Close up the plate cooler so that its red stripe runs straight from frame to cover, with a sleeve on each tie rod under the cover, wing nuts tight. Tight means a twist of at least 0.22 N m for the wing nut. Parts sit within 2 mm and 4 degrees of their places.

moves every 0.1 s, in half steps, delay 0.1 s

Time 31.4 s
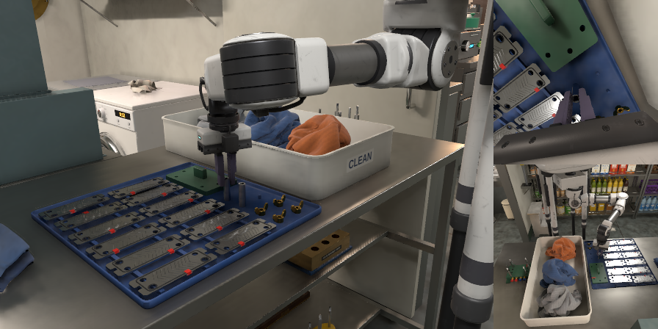C519 R486593475500600500591500540014e503519387

hold
R500484500
R502464501
R506434511
R516412524e493462515
R534406550
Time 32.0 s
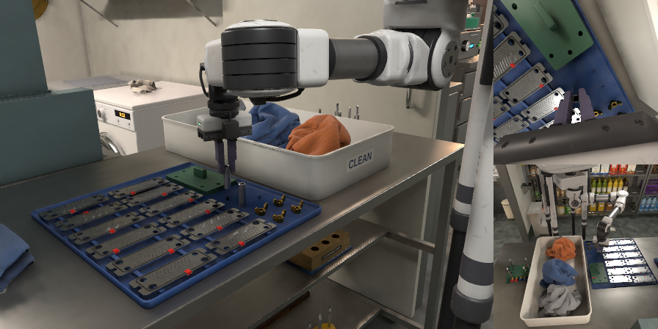C519 R487583476500600500591500541013e503515387

R548414573
R558424589
R560430593
R563434596
R563438599
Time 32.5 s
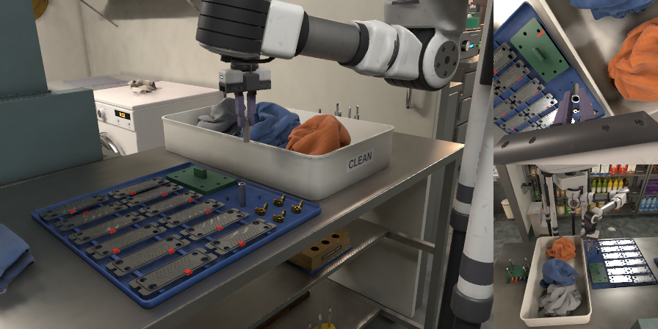C519 R500562496500600500591500541013e495504403

R566444601
R567452603
R568464606
R568476608
R569488610e507488630
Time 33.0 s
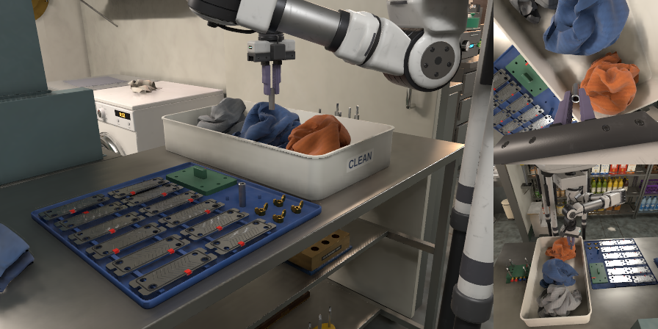C519 R517550523500600500591500541013e490493434

R572496609e515496629
R572506609
R571512611
R571520611
R569526610
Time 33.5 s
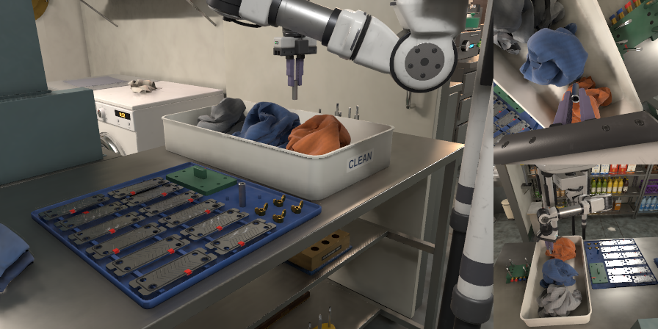C519 R535550552500600499591500541013e495491468

R568532608
R566534607
R566536604
R563538599
R548536579
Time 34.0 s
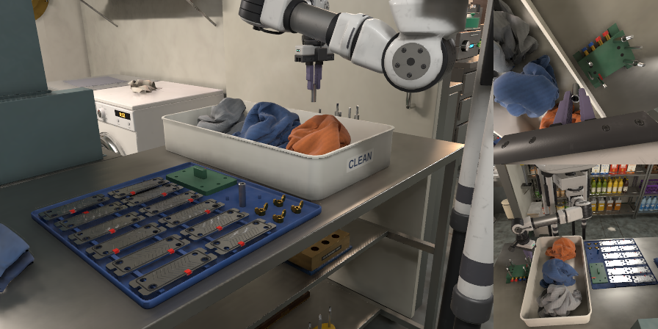C519 R552559580500600499591501541013e509496497

R531530553
R512518526
hold
hold
hold
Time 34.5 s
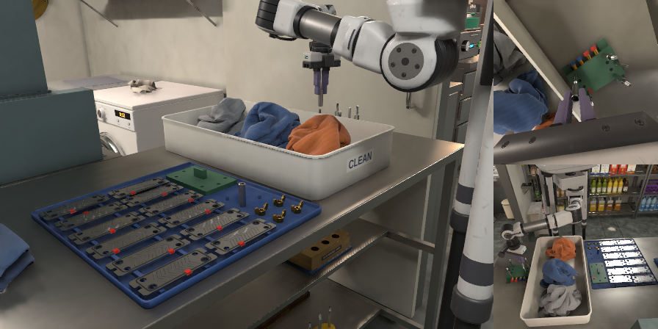C519 R558564589500600500591500541013e518501508

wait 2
R500502500
R499506502
R499514502
R500520500
R500536500
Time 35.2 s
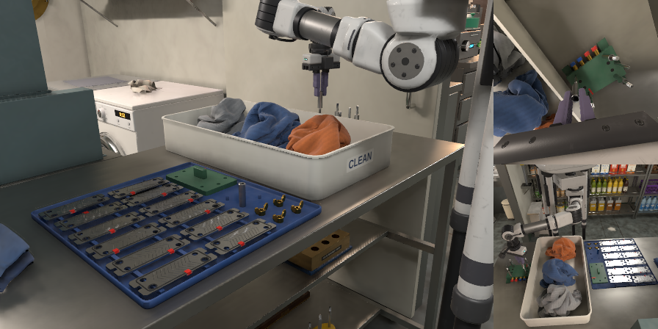C519 R558566590500600500591500541013e518502508

R500550500
R500560500
R500562500
R500562500
R500558500
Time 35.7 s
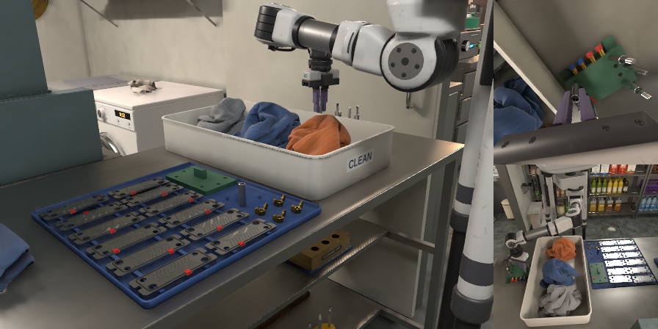C519 R558580590500600499591500541013e517508509

R500538500
R500518500500500500516
R500504500
hold
hold
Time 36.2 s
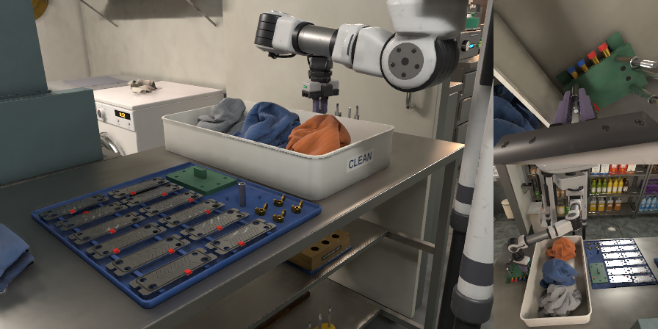C519 R558586590500600500591500540014e517512510

hold
hold
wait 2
R500468500
R498434499
R493400486
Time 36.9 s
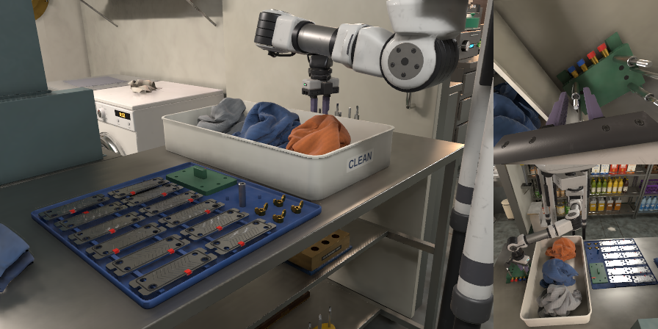C519 R558582590500600500591500540029e517511510

R485390471
R467406440
R452438409
R442466389e426472402
R439482384e428482393
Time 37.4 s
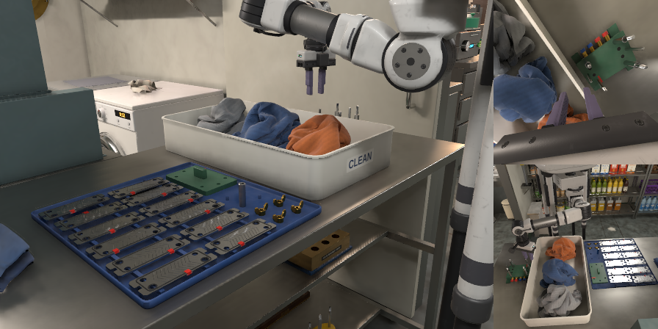C519 R551561575500600500591500540029e509498498

R437494383e435486386
R437498380e443488380
R437498380e451492376
R437498380e461494371
R437500380e470496366
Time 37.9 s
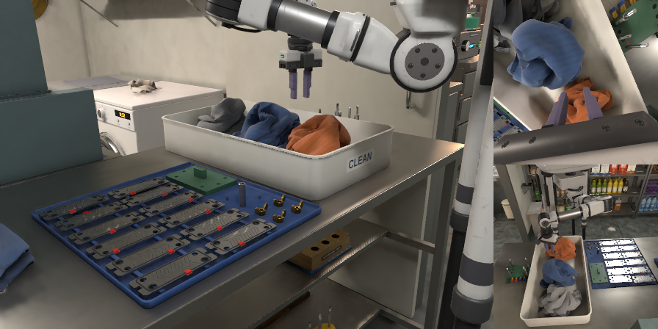C519 R533558542500600501591500540029e492493461

R437500380e480502364
R439502381e490508362
R439508381e499516360
R439518381
R439530384
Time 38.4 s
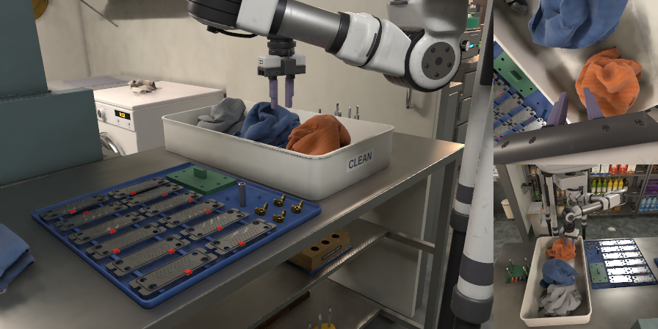C519 R519559514500600500591500541029e490495432

R441542388
R442548389
R444552391
R444554394
R445558395
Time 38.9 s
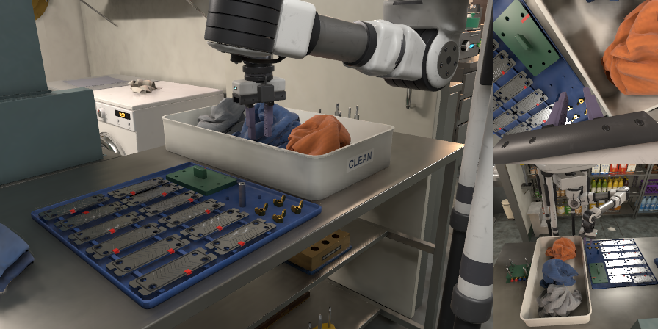C519 R505570485500600501591499540029e499503397

R449558403
R463552429
R478544458
R490528481
hold
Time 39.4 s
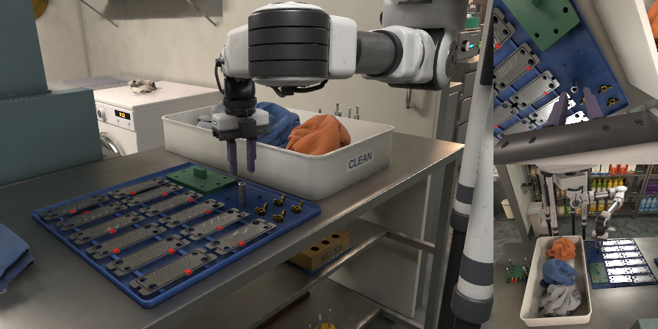C519 R495584466500600500591500540029e512511378

hold
hold
hold
R499526502
R499548502e493532502
R500546500
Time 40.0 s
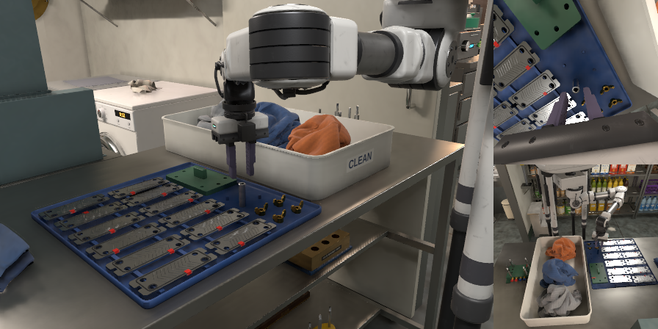C519 R495586466500600500591500540029e512512378

R500526500
R500512500
R500504500
hold
R500498500500500500477
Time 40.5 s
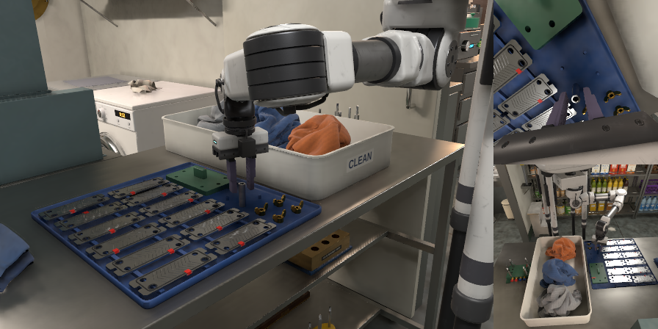C519 R495593466500600500591500540029e511517378

hold
R500500500
hold
hold
hold
hold
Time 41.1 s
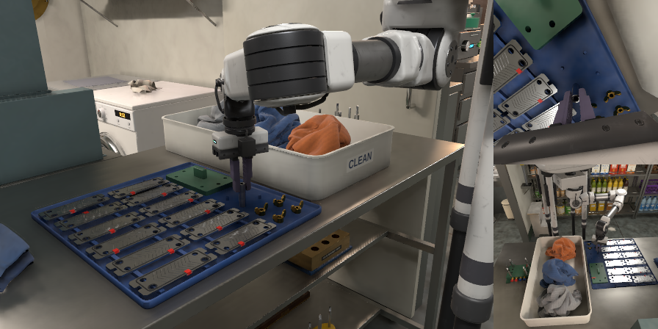C519 R495593466500600500591500540014e511517378

hold
R500484500
R502464501
R508434509
R517410523
R533406547
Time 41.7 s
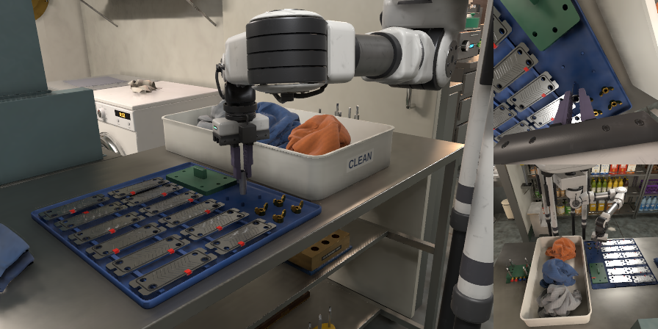C519 R496583467500600500591500541013e511513378

R549414571
R560424586
R565428590
R568434593
R567438594
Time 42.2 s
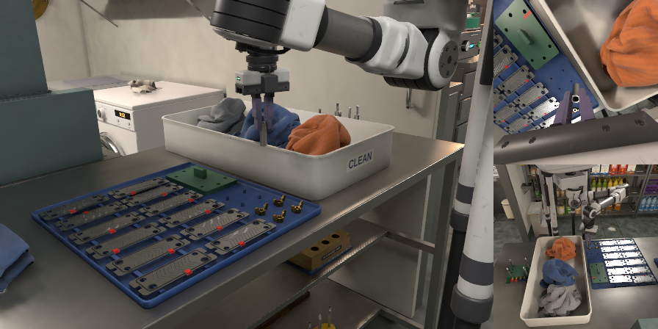C519 R509562487500600500591500540013e501500394

R568442596
R570448600e466480626
R573462602e468500639
R574478604e481496645
R575488606e488508648
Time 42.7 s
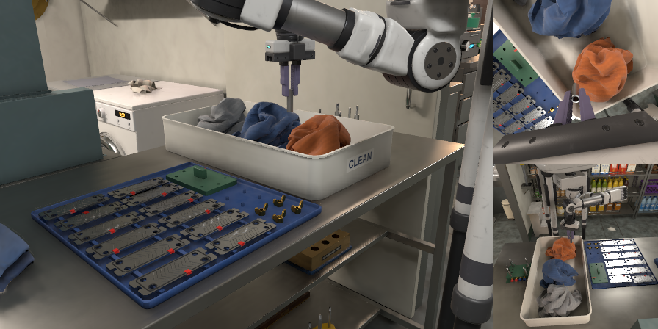C519 R527549512500600499591500541013e492491426

R576496608e500516650
R576506608e515510645
R576512608e530498637
R576520605
R574526604
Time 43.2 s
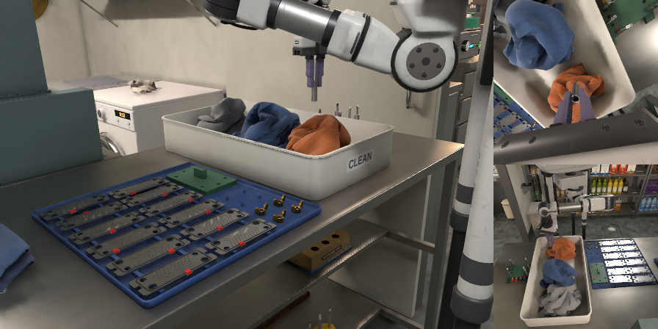C519 R547550541500600499591500541013e493492464

R573534605
R572536604
R570538603
R565538596
R551536576
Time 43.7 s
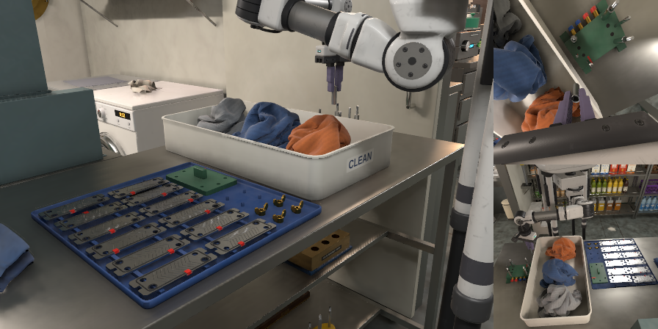C519 R566559567500600499591501541013e507495495

R534530550
R513518525
hold
hold
hold
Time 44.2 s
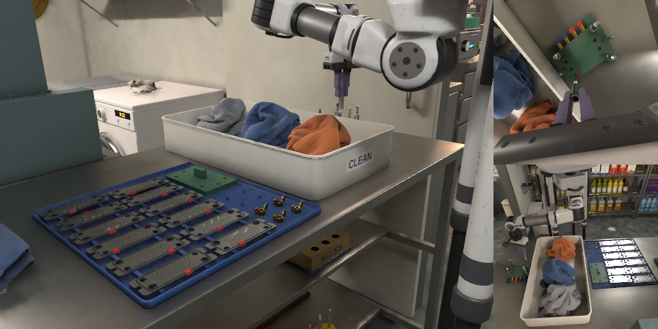C519 R572564576500600499591500541013e516499506

R499502502
R499508502
R500514500
R500520500
R500536500
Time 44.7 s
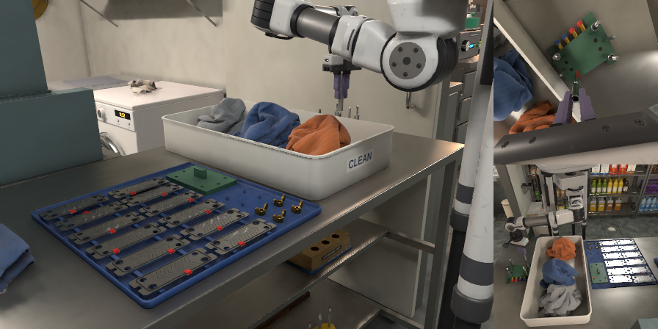C519 R572566576500600500591500540013e516500506

R500552500
R500560500
R500560500
R500560500
R500558500
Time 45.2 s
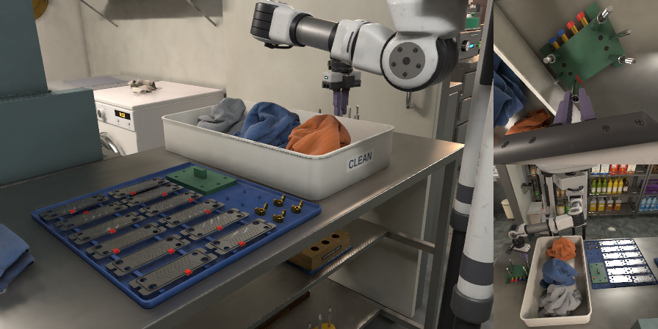C519 R572579576500600499591500540013e515506507

R500540500
R500518500500500500516
R500504500
hold
hold
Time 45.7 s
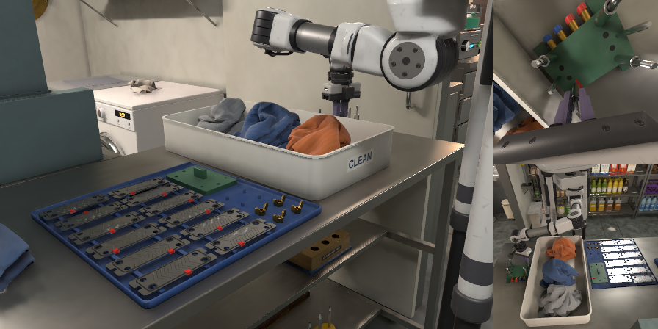C519 R572586576500600499591500540013e515511508

hold
hold
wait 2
R500468500
R498432499e497474492
R491398489
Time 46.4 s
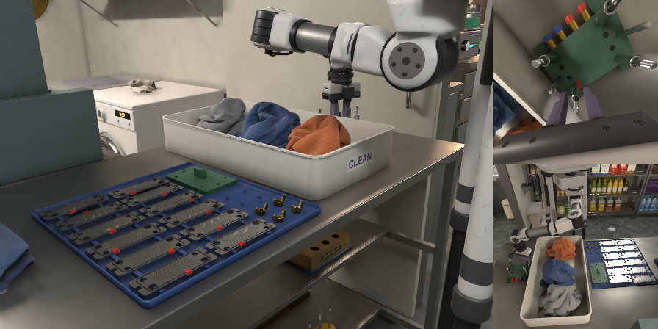C519 R572585576500600499591501540029e515510508

R478388476500502500526
R455404448499508502500
R432434423499516502500
R416464407500520500500
R410482402500522500500
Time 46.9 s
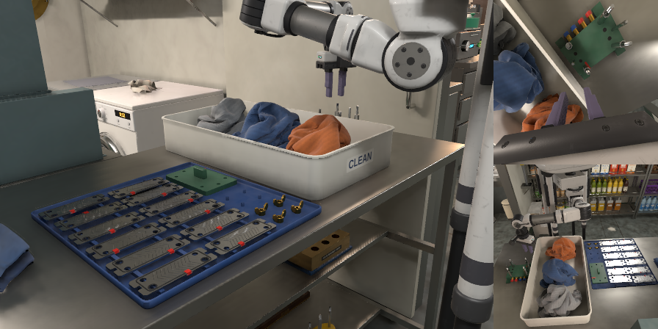C519 R563561567499600500594501535038e507498496

R410494399497524500500
R409500398497524500500
R409504398498524499500
R409504398498524499500e457520366
R409504398497524500500e467524363
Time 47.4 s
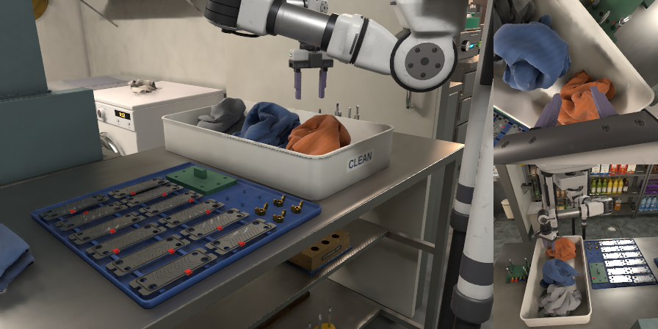C519 R540558541499600500599501515055e492497464

R409506398499524502500
R410512399500522500500
R410516399498522499500
R410520399497524500500
R412524400499524502500
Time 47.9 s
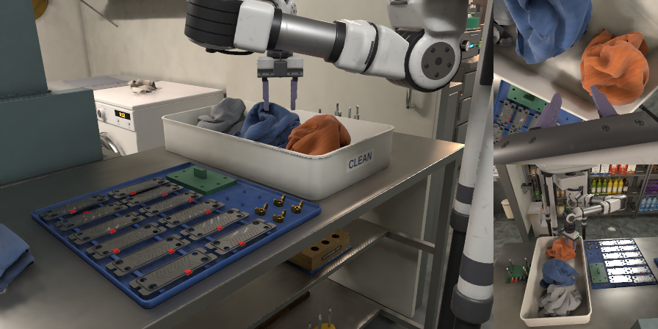C519 R517560514500600501600500495055e488503428

R413528402500524500500
R413530402498522499500
R410530402497522500500
R412532403499524502500
R412532403499524502500
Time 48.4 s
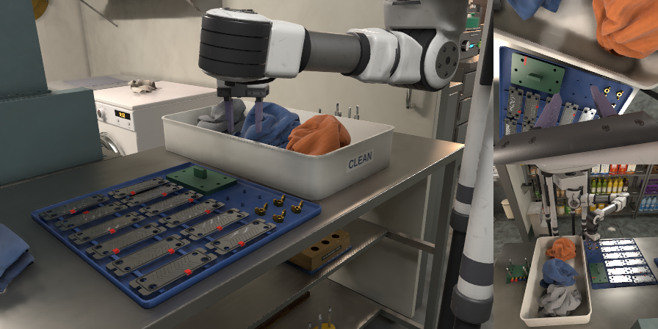C519 R492568486500600500596500472055e499514393

R413532402500524500500e548532428
R413530402500524500500e548532435
R413532402499524502500
R412532403499522502500
R412534403499522502500
